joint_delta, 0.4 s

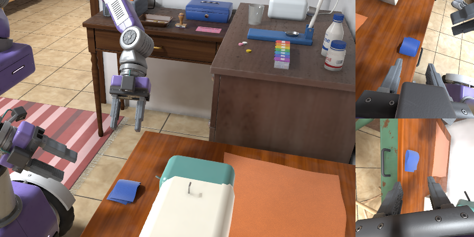R joints 79 63 55 128 8 -24 -7, 480 -243 863, 76 31 -57, 53 21 82, 50. L joints 16 72 40 79 -24 32 -66, 562 -80 885, 10 -70 -71, -99 -14 0, 50. Torso joints 239. Camera 872 -837 1390, -20 84 -51, 97 25 3

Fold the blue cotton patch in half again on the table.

L425623496312498541476459
